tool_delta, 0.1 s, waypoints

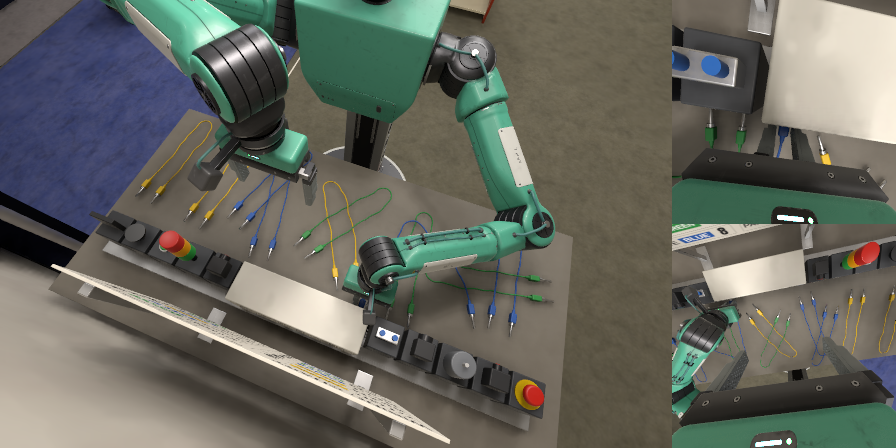R -90 426 257, 0 100 0, -93 0 37, 110. L 77 758 123, -9 97 -24, -93 1 37, 21. Base. Camera 819, 2 91 40, 100 -2 0

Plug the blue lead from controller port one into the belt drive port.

R500500500500500500500 L499500500500500500499 B500500500
